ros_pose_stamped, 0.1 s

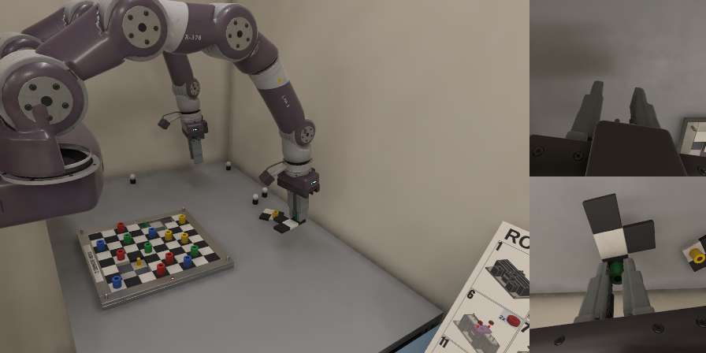R 581 -163 94, 16 2 -99, -16 99 0, 16. L 497 260 112, 13 -3 -99, -18 -98 0, 34. Base. Camera 26 -783 533, 54 75 -39, 83 -56 7
right_pose: {position: {x: 0.5812, y: -0.1626, z: 0.0940}, orientation: {x: -0.079, y: 0.993, z: 0.004, w: 0.083}}
right_gripper: {position: 0.0157}
left_pose: {position: {x: 0.4968, y: 0.2602, z: 0.1124}, orientation: {x: 0.994, y: -0.089, z: 0.068, w: 0.008}}
left_gripper: {position: 0.0340}
base: {forward: 0.0000, left: 0.0000, turn_left: 0.000}

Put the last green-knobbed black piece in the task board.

right_pose: {position: {x: 0.5650, y: -0.1497, z: 0.0972}, orientation: {x: -0.154, y: 0.985, z: 0.013, w: 0.076}}
right_gripper: {position: 0.0000}
left_pose: {position: {x: 0.4967, y: 0.2600, z: 0.1125}, orientation: {x: 0.994, y: -0.089, z: 0.068, w: 0.008}}
base: {forward: 0.0001, left: 0.0000, turn_left: 0.000}
